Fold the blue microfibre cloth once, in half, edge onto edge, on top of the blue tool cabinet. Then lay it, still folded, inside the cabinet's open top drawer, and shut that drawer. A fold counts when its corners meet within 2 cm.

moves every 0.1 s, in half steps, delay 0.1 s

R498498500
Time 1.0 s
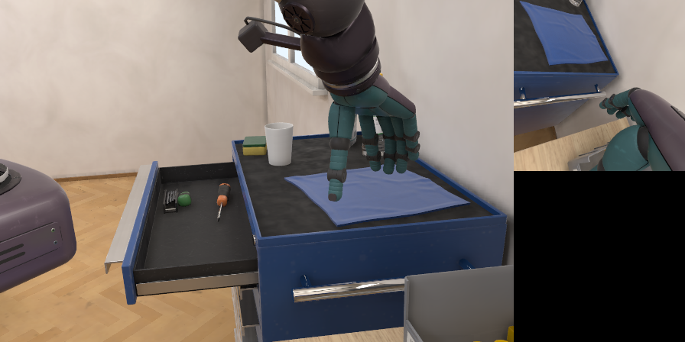C518 R532547387500600500562500579096t515488623i521606624m504606625r487607622l472604602e459431357

Rm500498500
Ri498500500m500481499r500489501l500498501
Ri496500500m500456485r500458494l502476507
Ri495500500m502445462r502437467l506446496
R498500498m502460456r503450448l507439468
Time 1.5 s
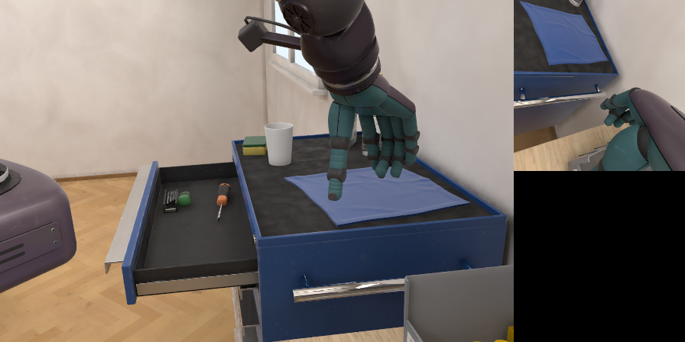C518 R532547387500600500562500579086t515488623i518605624m504572617r487576620l473589608e459431357

Ri498500500l505462455
Rl501489465
Rm500499494l500500486
Rm500500495r500501495l501500495
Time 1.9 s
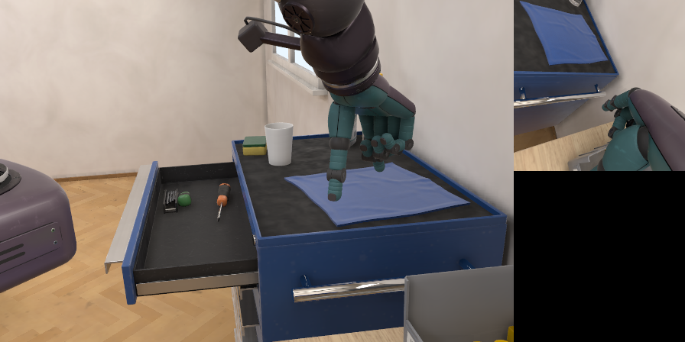C518 R532547387500600500562500579072t515488623i515605624m506543579r490540571l478538564e459431357

R500502512500498500500l501501497
R501508534500492500500l500501497
R503514562500486500500r500500499l500501499
R503520584500482500500
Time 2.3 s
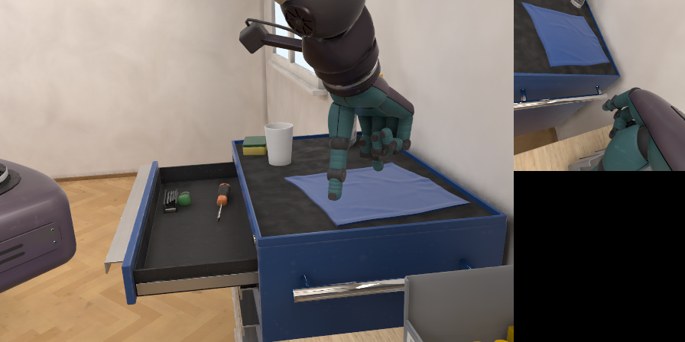C518 R533548392500600500559500581072t515488623i515605624m506544574r490541566l479539560e461431358

R502526602500478500500
R504528614500476500500
R506530620500474498500
R506530624502472498500
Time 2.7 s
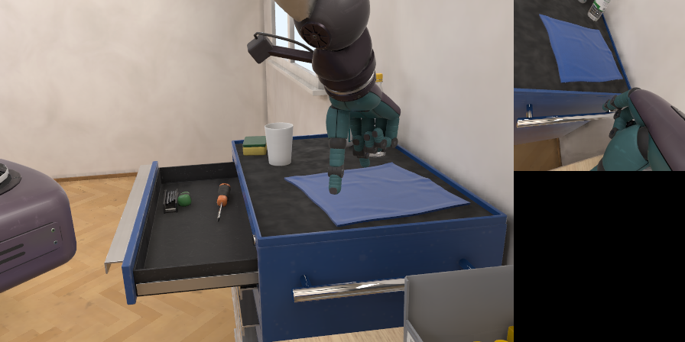C518 R533552407500600499549501587072t515488623i515605624m506544574r490541566l479539560e467434361

R504530626502472498500
R504530626502472500500
R504530626500474500500
R504530624500474500500
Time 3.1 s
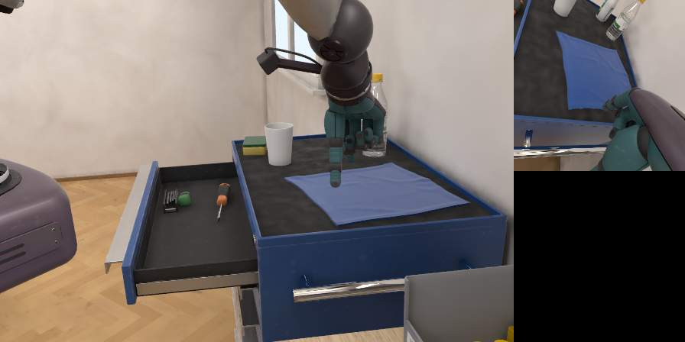C518 R534558429500600500534500594072t515488623i515606624m506544574r490541566l479539560e476441369

R506530624500474498500
R506530624502472498500
R506532624502472498500e533560583
R504532624502472500500e529566586
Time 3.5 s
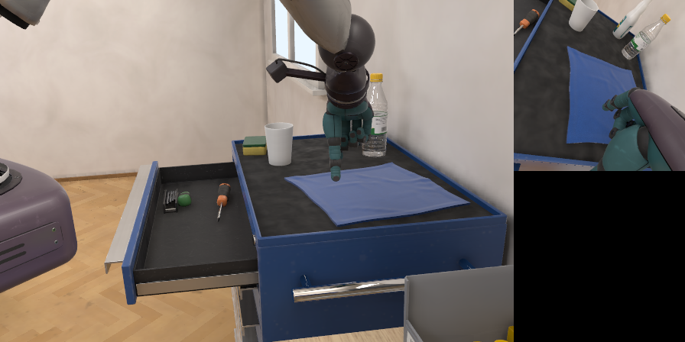C518 R536563450500600500519500598072t515488623i515606624m506544574r490541566l479539560e483449381

R504530626500474500500e523570586
R504530626500474500500e521578584
R504530624500474498500e521586582
R504530622502472498500e515594582
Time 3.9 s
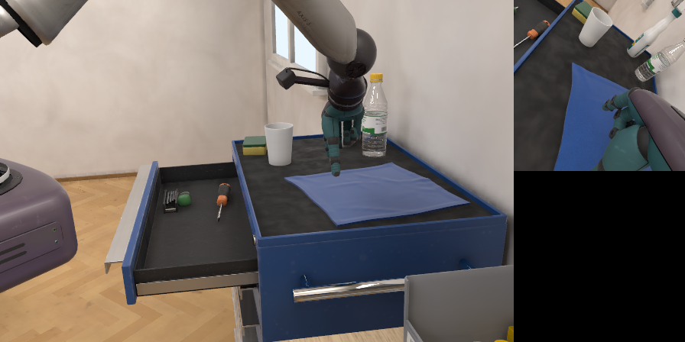C518 R537569475500600499501501600072t515488623i515606624m506544574r490541566l479539560e488464399

R504536610502476498500
R503542590502480500500
R503552560502486500500
R501562532
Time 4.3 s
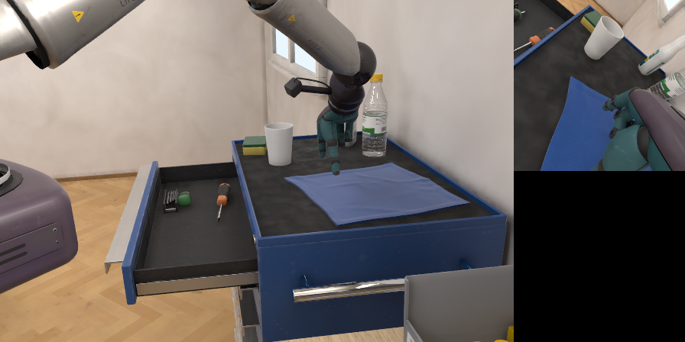C518 R537575490500600500489500599072t515488623i515606624m506544574r490541566l479539560e490476409

R500560512
R498552504
R498534500
hold
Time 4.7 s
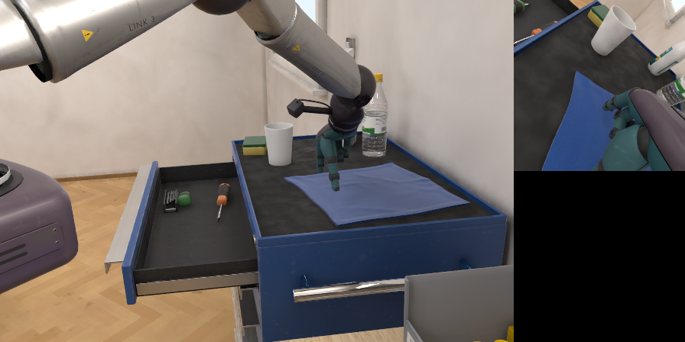C518 R537585493500600500486500599072t515488623i515606624m506544574r490541566l479539560e492487412

hold
hold
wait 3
R498496496
hold
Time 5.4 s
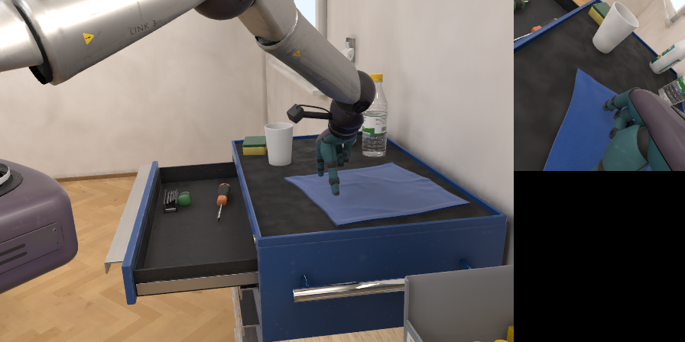C518 R538586493500600500487500599072t515488623i515606624m506544574r490541566l479539560e492488412

hold
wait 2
R500502498
R500506498
R500512498498500500500
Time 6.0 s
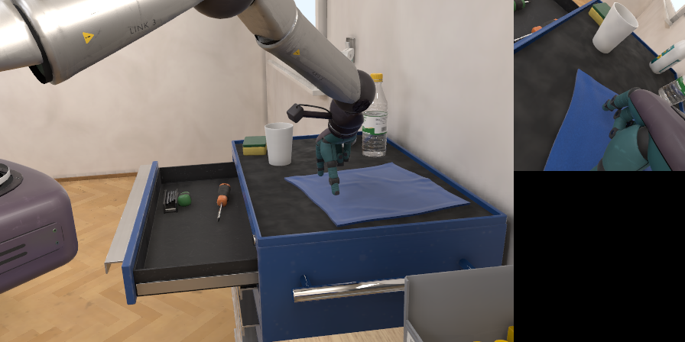C518 R538586493500600500487500599072t515488623i515606624m506544574r490541566l479539560e492488412

R498512498
R498512498
R498512498
R498514498
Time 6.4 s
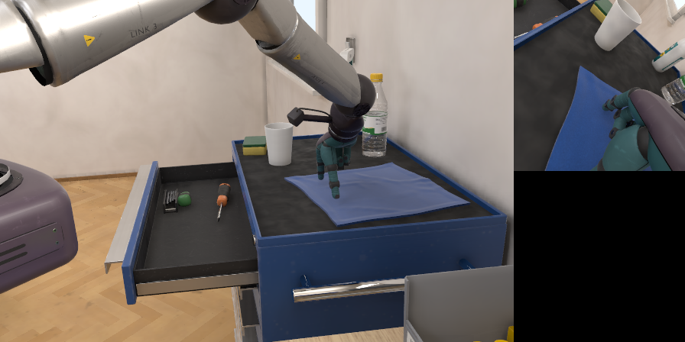C518 R538588493500600499487501599072t515488623i515606624m506544574r490541566l479539560e492490413

R498514498
R498514498
R500512498
R500512498
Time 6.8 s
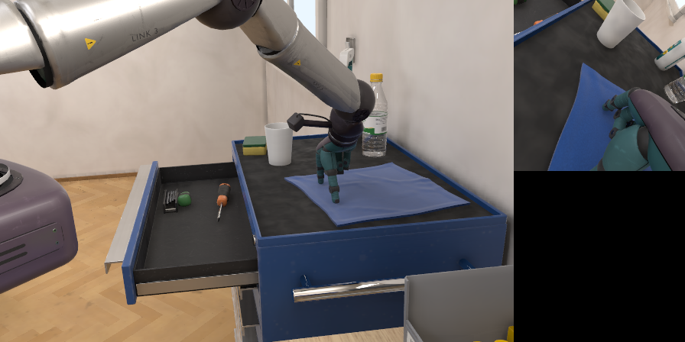C518 R538591493500600499487501599072t515488623i515606624m506544574r490541566l479539560e493492413

R498498498
hold
hold
hold
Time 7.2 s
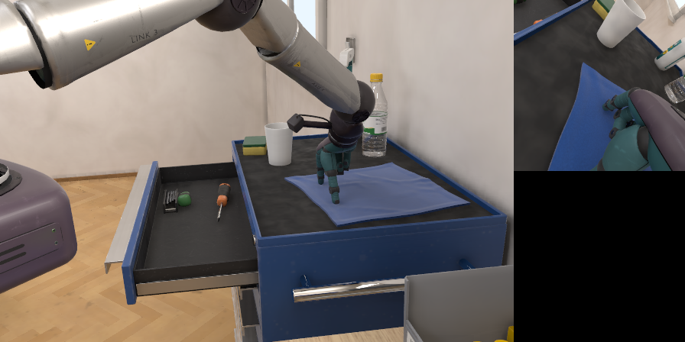C518 R538591493500600499487501599072t515487623i515606624m506544574r490541566l479539560e493492413

hold
Rt500501500
hold
R500500498
R496500498502502500500
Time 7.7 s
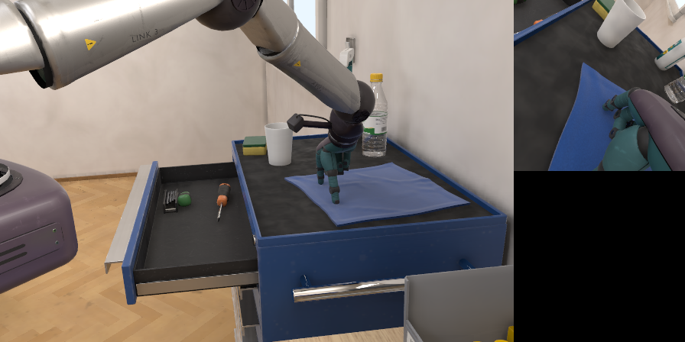C518 R538591493500600499487501599072t515488623i515606624m506544574r490541566l479539560e493492413

R486500498502506500500
R470500498502510500500
R452500499500514500500
R440500499500516500500i500499500
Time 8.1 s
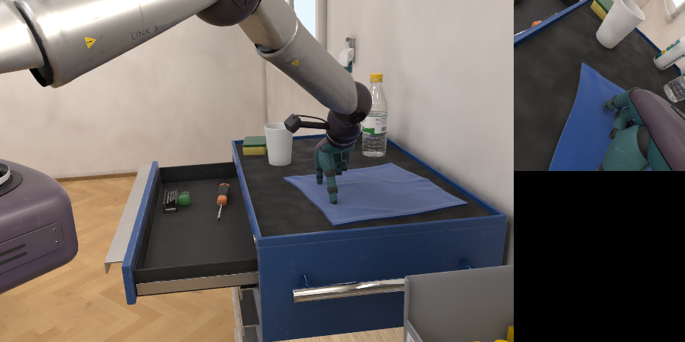C518 R536591493500600500489500599072t514487623i515606624m506544574r490541566l479539560e492490413

R436500501500518500500t501502500
R440500499500518500500
R448500499500516500500
R460500497500512500500
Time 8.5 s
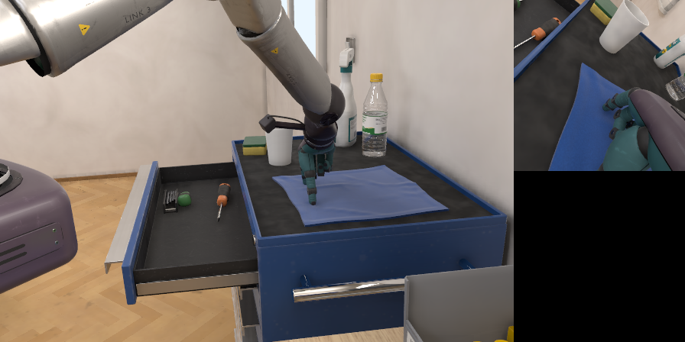C518 R526591493500600500499500600071t514489622i515605624m506544574r490541566l479539560e489482412

R476498498t502501500
R490492500t502502500
R496480500t502503501
R500472500
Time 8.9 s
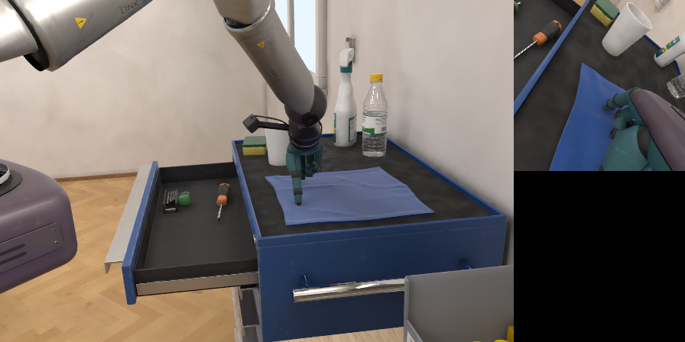C518 R521591493500600500505500600070t515490622i515605623m506544574r490541566l479539560e488478412

R500476498t500499501
Rt499497500
Rt499497500
Ri500501500
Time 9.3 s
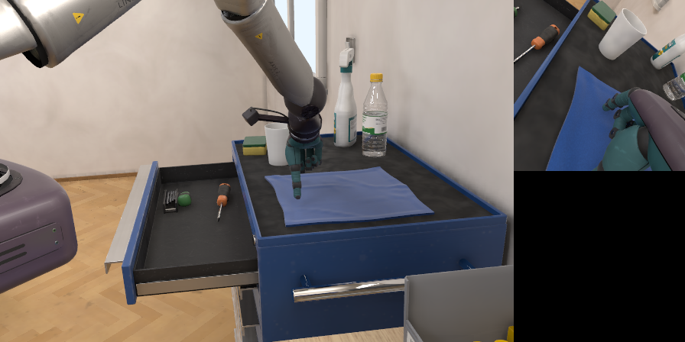C518 R521587493500600500505500600070t516490623i515605624m506544574r490541566l479539560e487476412

Rt500499500
hold
Rt500501500i500498501
R506494494500504500500t500512501i500488502
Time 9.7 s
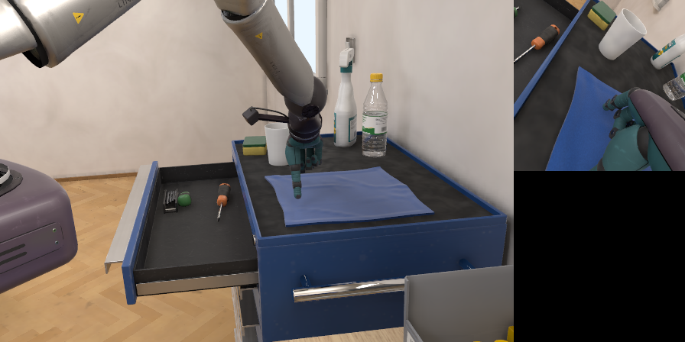C518 R521587493500600500505500600072t515488623i515606623m506544574r490541566l479539560e487476412

R516490488500512500500t500513502i500488502
R530482480500522500500t500513501i500488500
R542478475500530502500
R554474473500536502500t500504498i500498498
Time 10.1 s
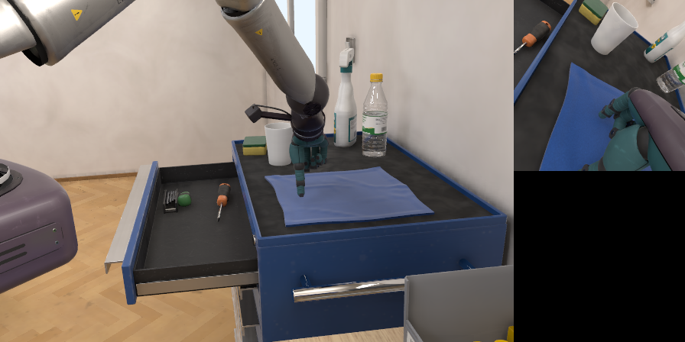C518 R524586492500600500512500599049t516503626i515590627m506543574r490541566l479539560e486474412

R561472469498540502500t500509499i500492499
R563474467498542500500t500512500i500488500
R565478465498542500500t500512500i500488500
R567484465498544500500t500511500i500488500
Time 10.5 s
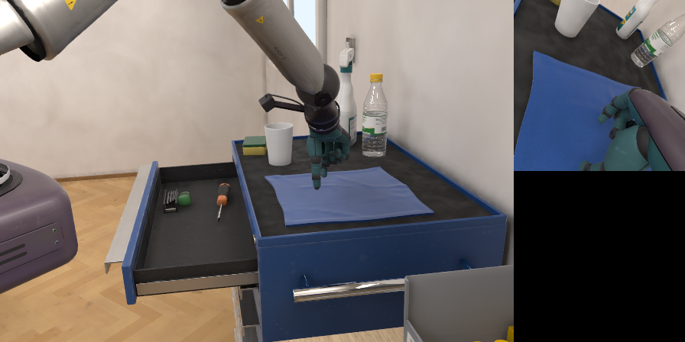C518 R535582487499600499535501594034t515513624i515580625m506543574r490541566l479539560e484471412

R567492465498544500500t500509500i500493500
R567496465498544500500t500508500i500495500
R565498465500544500500t500502500i500496500
R567498463500544500500t500503500
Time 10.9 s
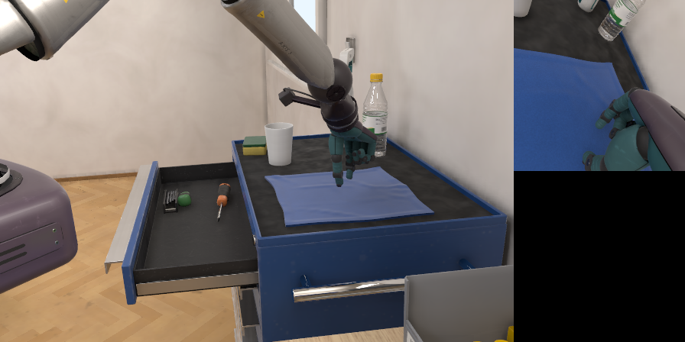C518 R546581481498600499558502582019t515524624i515571626m506543574r490541566l479539560e481471416

R567496465500544500500t500510498i501488498m500500499r500500499l500500499
R567498465498544502500t500501500i500498500m500500501r500499500
R565498467498544502500i499501500m500500501e475546548
R565498465498544500500t500496501e477552548
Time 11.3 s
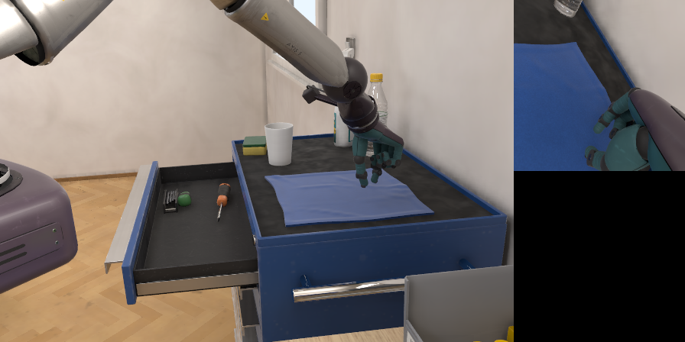C518 R558580476496600499577503564011t515528624i516565625m506543574r490540566l479539559e478475421

R565498465498544500500l500500501
R565498465498542500500i500501500r500501500
R565500465498542500500
R565500465498542500500
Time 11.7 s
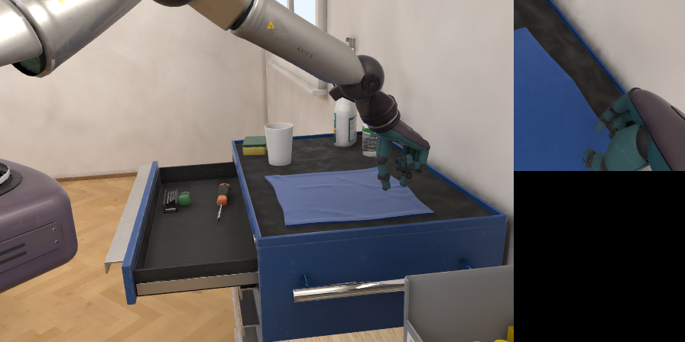C518 R569580470496600499590504543015t515525624i515568625m506543575r490540566l479539560e475483428

R563500465498542500500
R555500469498538500500
R544502473498532500500
R530508480500524500500
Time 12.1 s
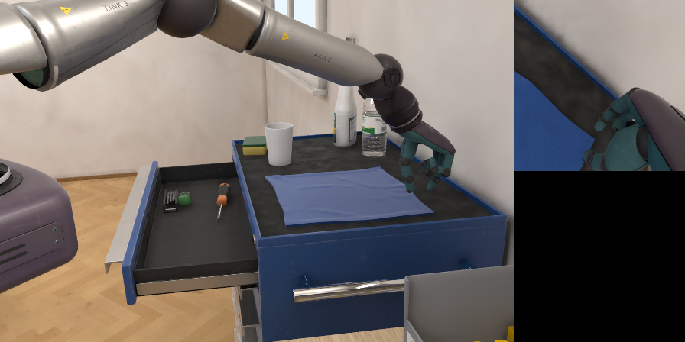C518 R579581465495600499598505520015t515525624i515568625m506543575r490540566l479539560e477494430

R518518488
R506520494
hold
hold
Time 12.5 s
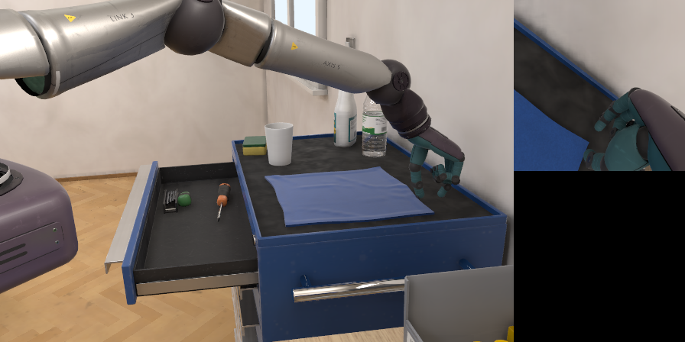C518 R582583463495600500599505512015t515525624i515568625m506543575r490540566l479539560e479500429

hold
R498502498
R498516496500498500500
R496532496
R496540494498498500500
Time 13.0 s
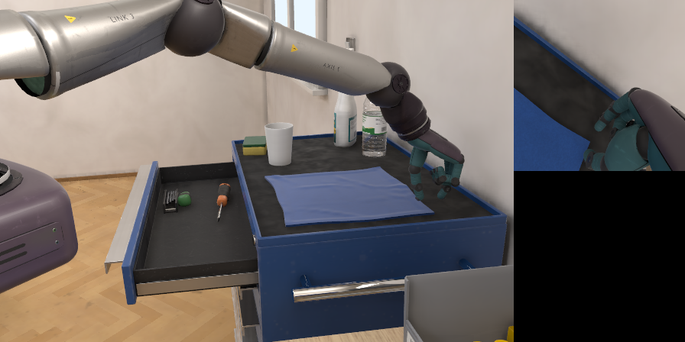C518 R582584463495600500599505512015t515525624i515568625m506543575r490540566l479539560e479501429

R496536496
R498522498
R498510498
hold
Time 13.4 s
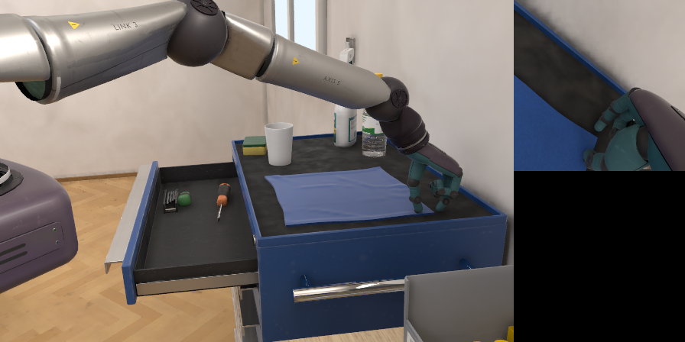C518 R582591463495600499599505513015t515525624i515568625m506543575r490540566l479539560e480505429

hold
R498504498
R498508498
hold
Ri499502501
hold
R496508496
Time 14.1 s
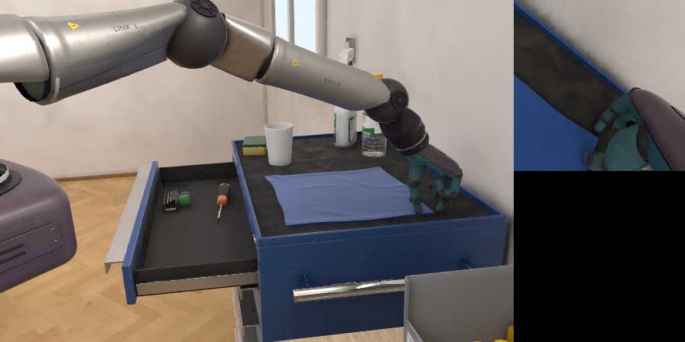C518 R582591463495600499599505513015t515525625i515567625m506543575r490540566l479539560e480505429

hold
R496510496
Rt500506500i500496500
R496510496500500502500i500495500
Ri501494500
R496510496t500505500i501493500
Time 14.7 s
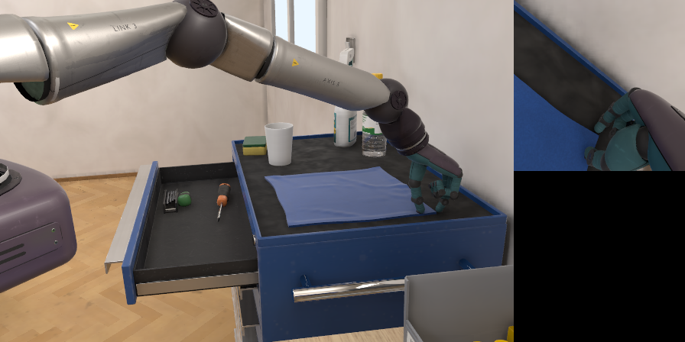C518 R582591463496600499599504514010t515529625i515566626m506543574r490540566l479539560e480505429

Rt500505500i501493500
Rt500505500i501491499
R494512496t500505500i501490499
Rt500506500i501490499
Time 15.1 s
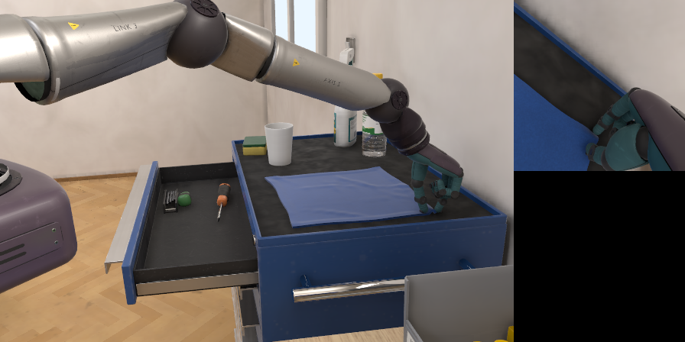C518 R583590463496600499599504514003t515534625i515561626m506543575r490540566l479539560e480505429

R494512496t500506499i501492499
Rt500507499i501492498
Rt500502499i501492498
hold
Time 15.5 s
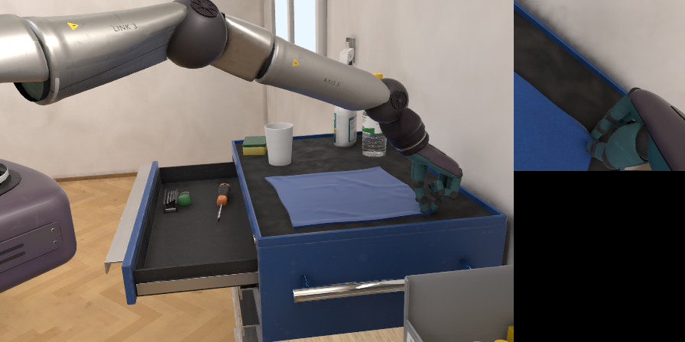C518 R582591463495600499599505514000t515537625i516555626m506543575r490540566l479539560e480505429

Rt500503499i500497499
Rt501509498i501492498m500500499r500500499l500500499
Rt501515496i502488495m500500497r500500497l501500497
Rt502518494i503484494
Rm500500497r500500497l501500497
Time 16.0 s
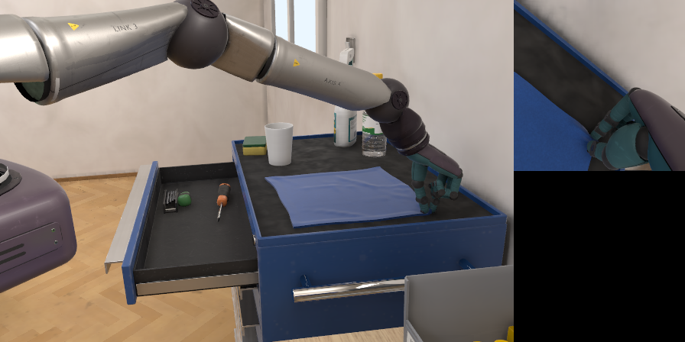C518 R582591463495600499599505514000t515538625i516554626m506543573r490540565l479539559e480505429

R492492498m501500497r500500497l501500497
R480478496t501517494i502483493m501500497
R462456493500500502500m500500497r500500497l500500498
R446430491m500500497r500500497l500500498
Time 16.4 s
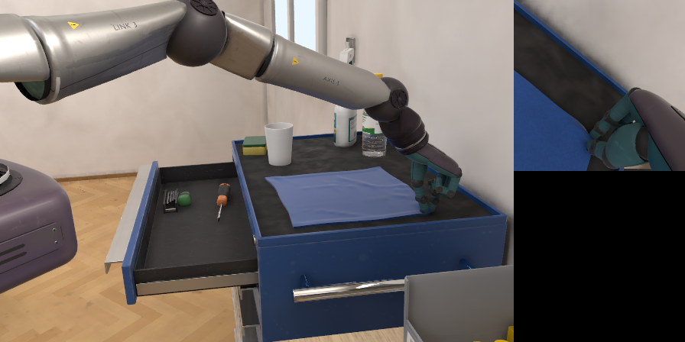C518 R581590463495600499599505513000t516538625i519553626m507543569r491540561l480539555e479504430

R430414491500500502500m500500497l500500498
R418408489500500504500m500500497r499501497l500501498
R406412486m500500497
R396420486498500506500m500501498l500501499
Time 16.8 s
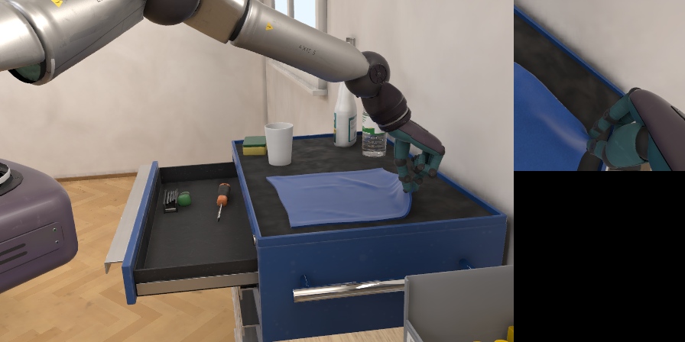C518 R571577462494600499599506513000t516539625i520554626m507543566r490540558l479540553e470487433

R386436486498502506500m500501498r500501499l500501499
R380454484498502506500m500501499e404426504
R376478484500502506500r500502499l500501499e406440504
R374500482500500506500
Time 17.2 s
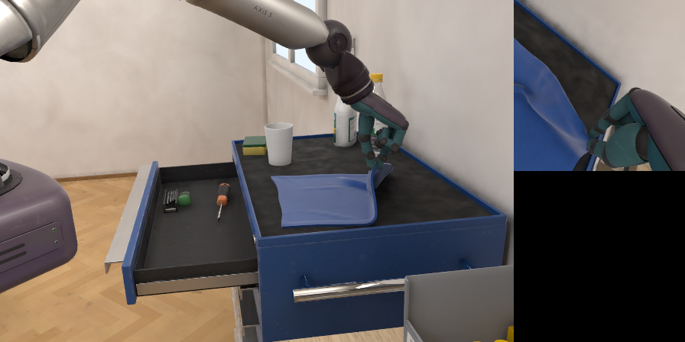C518 R553566460491600499599509513000t516539625i520554626m506545563r490541557l478541551e454471433

R378522484498500506500
R388544484498500506500
R406558486498502506500
R428564489
